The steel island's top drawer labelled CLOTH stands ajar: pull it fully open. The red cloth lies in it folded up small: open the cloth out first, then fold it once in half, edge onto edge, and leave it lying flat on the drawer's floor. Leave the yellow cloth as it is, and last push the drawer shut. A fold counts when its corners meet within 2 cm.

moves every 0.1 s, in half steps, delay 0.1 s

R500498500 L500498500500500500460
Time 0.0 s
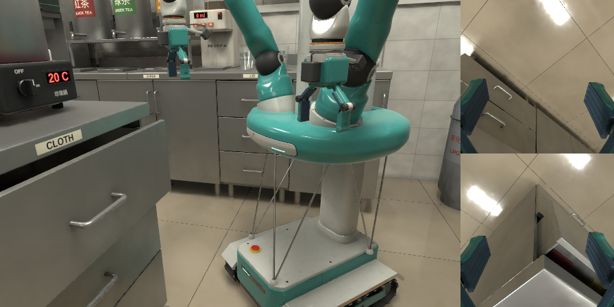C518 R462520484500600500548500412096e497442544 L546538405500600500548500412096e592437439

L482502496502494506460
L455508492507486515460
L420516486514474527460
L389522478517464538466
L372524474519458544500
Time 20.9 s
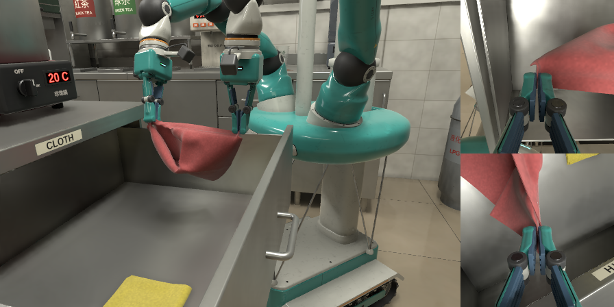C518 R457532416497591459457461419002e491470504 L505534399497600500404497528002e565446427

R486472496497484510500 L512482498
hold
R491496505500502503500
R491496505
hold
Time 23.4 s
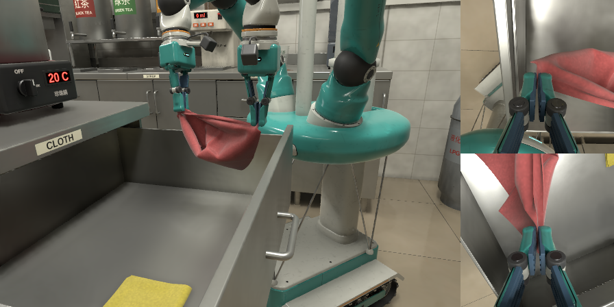C518 R473531430504597475443482420002e496460510 L514533399500600500404499528002e571443430

R498568530518538494500 L454556480
R482572519516536498500 L440560479
R480572516514534499500 L434560481
R478568515513532500500 L431556483
R477566513513532500500 L429556485
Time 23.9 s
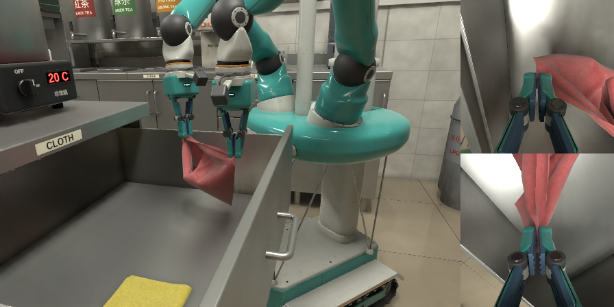C518 R471549436503599487420495440002e494465507 L500548395500600501404500528002e558452423

R476566511513532500500 L429556485
R475566510513530500500 L428556486
R479564509511530501500 L432554488
R483562508507530502500 L439552490
R485562507504528502500 L444548493
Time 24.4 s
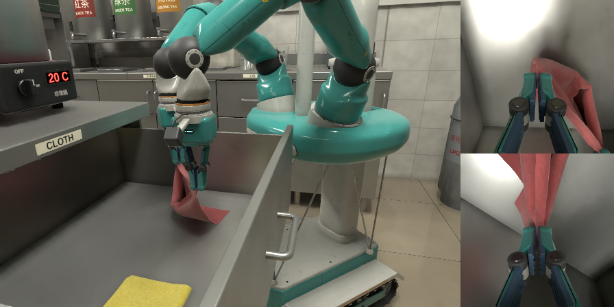C518 R465567438501600497407500464002e490477501 L482563392501600501404500528002e540468418

R487560506503528500500 L447548494
R487562506503528500500 L447548494
R488562507503526500500 L447548494
R489558506501526502500 L452544494
R491548505501524502500 L458540495
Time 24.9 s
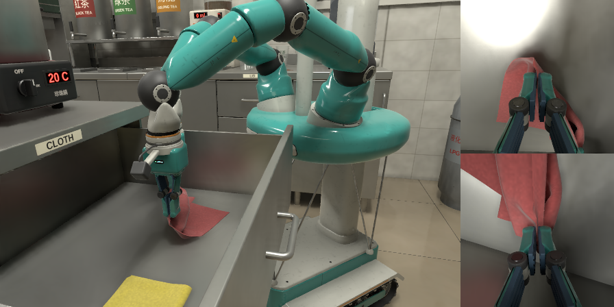C518 R461584440501600499401501487002e486488498 L468576390501600501404500528002e527486418

R495528504 L473522495
hold
R502498503
hold
R502500503503502500528
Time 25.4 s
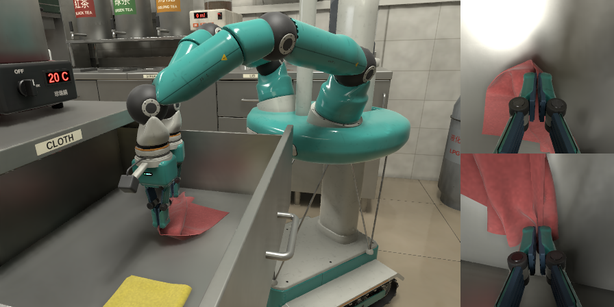C518 R460589440500600499400500496002e485493497 L463581390500600501404500528002e523495420

L500496497
R502498503502500499500
hold
hold
hold
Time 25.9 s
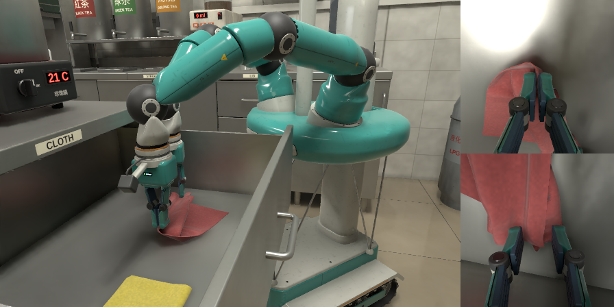C518 R460590440500600500400500496031e485494496 L463581390500600500404500528002e523495420

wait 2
R501496502
R501478502
R500452500
R498438488496502501500 L482496499497500505500
R495442474490506500500 L453494496493500513500
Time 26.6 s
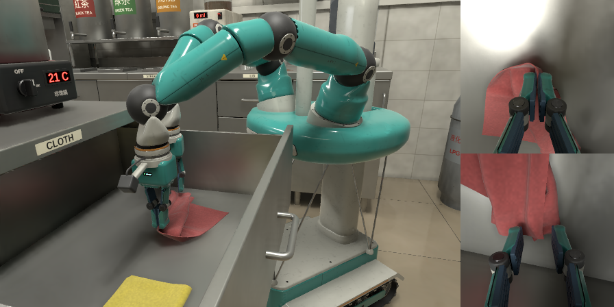C518 R460583440500600500400500496031e485491497 L463581390500600500404500528002e523495420

R488456456483512501500 L433494492488500520500
R482474442476516501500 L423494487486500524500
R482486438473516501500 L429494477485500527500
R481490441474514500500 L438494467484500528500
R488492459483510501500 L451496460484500531500
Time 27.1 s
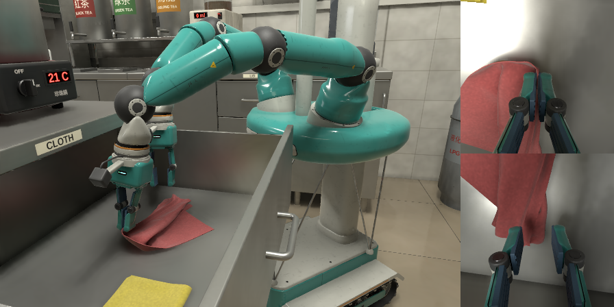C518 R456575426498598481400500508031e486489497 L445580386480597489406484529002e518501423

R495494484 L458498457484502531500
L464496455484502528500
L470496455486500524500
L480496468491500517500
L492498486496500508500
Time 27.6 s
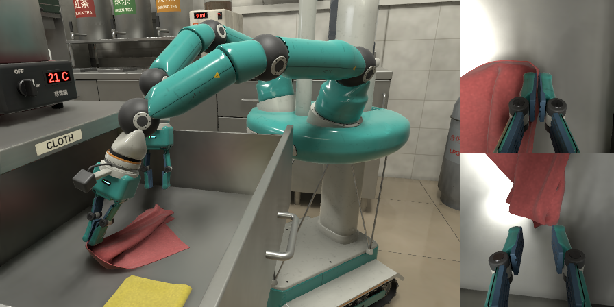C518 R455575423497597476401500511031e486491496 L435580375458588477412466533002e519505421

hold
hold
hold
hold
R483516491493504501470
R465536482488508502500
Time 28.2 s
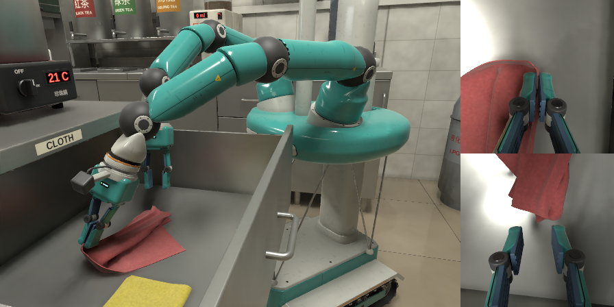C518 R455575422497597476401500511031e486491496 L434580374456587476412465533002e519506421

R459546481488510502500
R465540482490510503500
R479534489
R491528495 L501496502
R497524500
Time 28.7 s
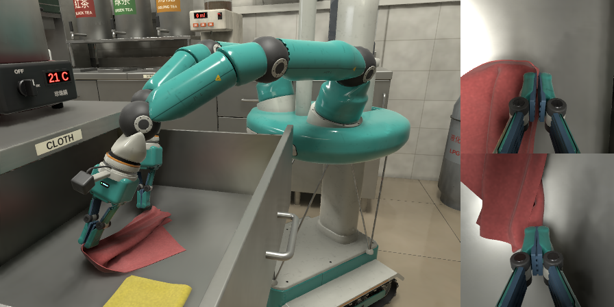C518 R446586418494595469402500518000e484505495 L434580374457587476412465533002e519506421

R502522503500500500500
R507512515507498499500
R514504530516496498500
R521502542522496495500
R527500547525494496500
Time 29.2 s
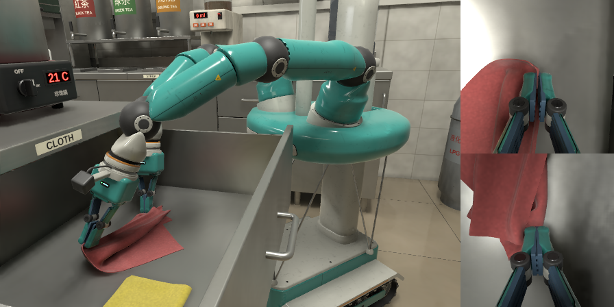C518 R447590422496597475401500517000e484508494 L434580374457587476412465533002e519506421

R530500550528494496500
R531500549526494497500
R533500548523496497500
R530500545520496497500
R520498528
